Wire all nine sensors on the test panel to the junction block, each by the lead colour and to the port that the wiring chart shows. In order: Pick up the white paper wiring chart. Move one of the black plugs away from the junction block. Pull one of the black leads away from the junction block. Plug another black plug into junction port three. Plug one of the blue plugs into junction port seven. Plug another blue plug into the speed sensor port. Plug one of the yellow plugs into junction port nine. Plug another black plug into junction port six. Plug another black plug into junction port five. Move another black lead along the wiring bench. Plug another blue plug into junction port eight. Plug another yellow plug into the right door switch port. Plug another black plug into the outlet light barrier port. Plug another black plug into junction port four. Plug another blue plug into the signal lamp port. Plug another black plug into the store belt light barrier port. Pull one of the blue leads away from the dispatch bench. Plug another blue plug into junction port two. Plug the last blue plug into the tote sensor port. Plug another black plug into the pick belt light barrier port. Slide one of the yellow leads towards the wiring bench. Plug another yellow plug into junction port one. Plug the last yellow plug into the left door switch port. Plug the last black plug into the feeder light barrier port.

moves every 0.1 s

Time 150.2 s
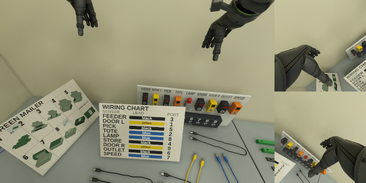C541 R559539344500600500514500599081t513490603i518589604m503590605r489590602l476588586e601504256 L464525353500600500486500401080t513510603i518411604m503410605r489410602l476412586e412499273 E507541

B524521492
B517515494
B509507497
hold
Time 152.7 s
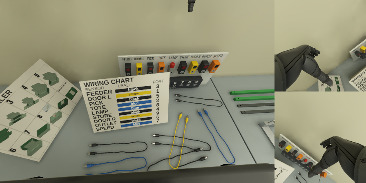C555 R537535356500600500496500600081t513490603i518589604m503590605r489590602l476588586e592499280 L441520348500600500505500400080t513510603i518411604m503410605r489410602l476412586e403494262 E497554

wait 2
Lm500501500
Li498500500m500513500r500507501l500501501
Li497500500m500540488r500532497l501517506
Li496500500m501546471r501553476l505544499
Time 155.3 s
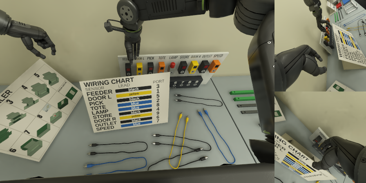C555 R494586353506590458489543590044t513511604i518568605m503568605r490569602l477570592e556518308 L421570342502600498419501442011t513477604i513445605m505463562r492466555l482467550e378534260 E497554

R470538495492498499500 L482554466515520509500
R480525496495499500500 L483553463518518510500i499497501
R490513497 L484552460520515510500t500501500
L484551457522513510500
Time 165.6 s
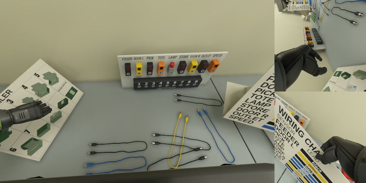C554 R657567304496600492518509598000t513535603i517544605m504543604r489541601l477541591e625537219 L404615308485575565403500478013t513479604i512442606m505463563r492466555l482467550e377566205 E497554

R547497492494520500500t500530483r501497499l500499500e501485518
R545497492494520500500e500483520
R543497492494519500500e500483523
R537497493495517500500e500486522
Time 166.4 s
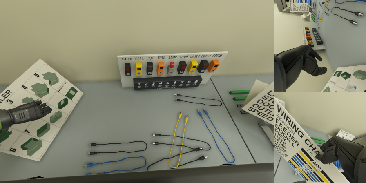C554 R678566300490598484548519586000t513534604i517544605m504543604r490541602l477540591e625529230 L404615308485575565403500478013t513479604i512442606m505463563r492466555l482467550e377566205 E497554

hold
hold
hold
hold
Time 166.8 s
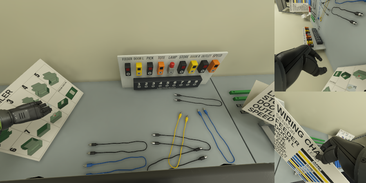C554 R679566300490598484548519586000t513534604i517544605m504543604r490541602l477540592e625529231 L404615308485575565403500478013t513479604i512442606m505463563r492466555l482467550e377566205 E497554

hold
R497497499
hold
hold
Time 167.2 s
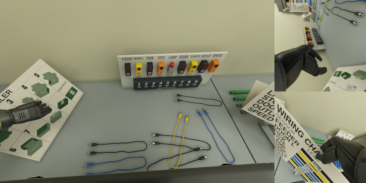C554 R678566300490598484548519586000t513534604i517544605m504543604r490541602l477540592e625528230 L404615308485575565403500478013t513479604i512442606m505463563r492466555l482467550e377566205 E497554

R498498499
hold
hold
B499497498
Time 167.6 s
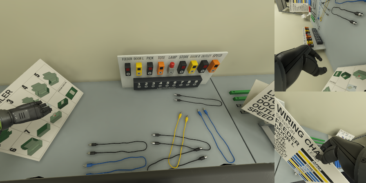C554 R678566300490598484548519586000t513534604i517544605m504543604r490541602l477540592e625528230 L404615308485575565403500478013t513479604i512442606m505463563r492466555l482467550e377566205 E497554

B497490494
B494479487
B490467481
B487457475
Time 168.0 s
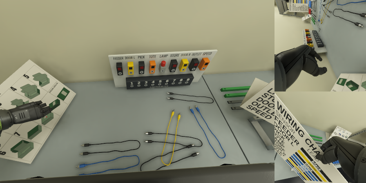C555 R679565299490598484548519586000t513534604i517544605m504543604r490541602l477540592e625528231 L405615308486575565402500478013t513479604i512442606m505463563r492466555l482467550e377566204 E497554

B484450470
B482444466
B481441465
B481441465
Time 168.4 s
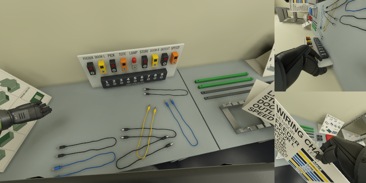C554 R678566299490598484548519586000t513534604i517544605m504543604r490541602l477540592e621528232 L404615308485575565403500478013t513479604i512442606m505463563r492466555l482467550e374566204 E497554

B482443465
B483447468
B485453472
B488461477
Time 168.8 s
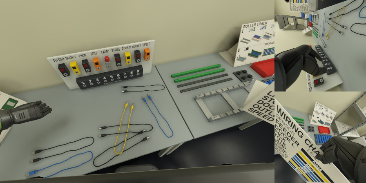C554 R678566300490598484548519586000t513534604i517544605m504543604r490541602l477540592e624528230 L404614308485575565403499478013t513479604i512442606m505463563r492466555l482467550e376566205 E497554

B492471482
B495483489
Rt499530482i498477486r500498499
hold
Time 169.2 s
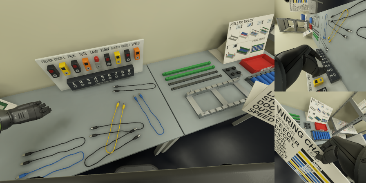C554 R677566300490598484548519586000t513534604i518544605m504543604r489541602l477540592e623528230 L403614308485575565403500478013t513479604i512442606m505463563r492466555l482467550e376566206 E497554

hold
hold
hold
hold
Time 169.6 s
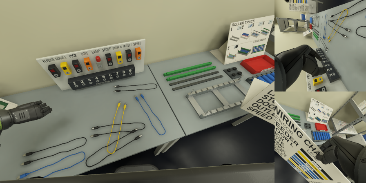C554 R678566300490598484548519586000t512534604i518544605m504543604r489542602l477541592e625528230 L404615308485575565403500478013t513479604i512442606m505463563r492466555l482467550e377566205 E497554

hold
hold
hold
hold
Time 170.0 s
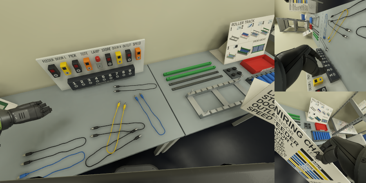C554 R678566300490598484548519586000t512534604i518544605m504543604r489542602l477541592e625528230 L404615308485575565403500478013t513479604i512442606m505463563r492466555l482467550e377566205 E497554

hold
hold
hold
E513500
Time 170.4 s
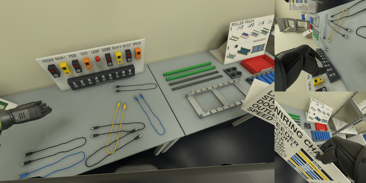C554 R678566299490598484548519586000t512534604i518544605m504543604r489542602l477541592e625528230 L404615309485575565402500478013t513479604i512442606m505463563r492466555l482467550e377566206 E497554

Rt500530482i498478487r501496499l502499499 E539500
E570500
E590500
E589500
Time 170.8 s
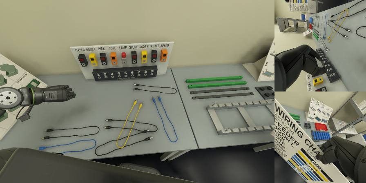C554 R690566248486598487570519569000t512534604i517544605m504543604r489541602l478541591e620528196 L429615332504575566400500506013t513479604i512442606m505463563r492466555l482467550e375566240 E513554

E566500
hold
Rr501496498l499500500
hold
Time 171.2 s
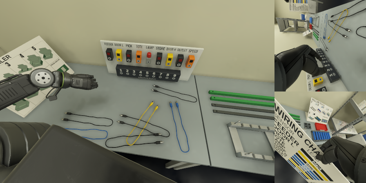C554 R690566214484598490581519556000t512534604i517544605m504543604r489541602l478541591e611528176 L447615343515575565403500523013t513479604i512442606m505463563r492466555l482467550e378566262 E523554

hold
hold
hold
L507491503495499501500
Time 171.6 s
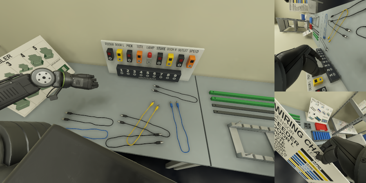C554 R690566214484598490581519556000t512534604i517544605m504543604r490541602l477541591e611528175 L448615343515575565403500523013t513479604i512442606m505463563r492466555l482467550e378566262 E523554

L516481507489497502500
L530468512482495503500
L540460516476493503500
L548457519473491503500
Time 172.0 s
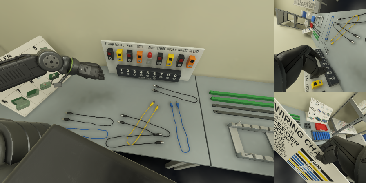C554 R690566214484598490581519556000t512534604i517544605m504543604r490541602l477541591e611528175 L458604346509588548402501517013t513479604i512442606m505463563r492466555l482467550e379559277 E523554

L553460521472488502500
L558469523473484501500
L561479523475480499500
L563493523479477498500e548469561
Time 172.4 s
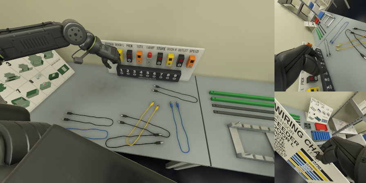C554 R690566214484598490581519556000t512534604i517544605m504543604r490541602l477541591e611528175 L478595353501598518400501498013t513479604i512442606m505463563r492466555l482467550e391548302 E523554

L562506522484474497500e550473552
L559521521489472497500e550481545
L554532519494471497500e550490539
L550541517498471497500e551497535
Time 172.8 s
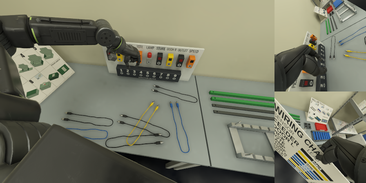C554 R689566214484598490581519556000t512534604i517544605m504543604r490541602l477541591e611528175 L498602360499600505406500466013t513479604i512442606m505463563r492466555l482467550e408540319 E523554

L546546515501471498500
L542550514503472499500
L540553513505473500500
L538556512506473502500
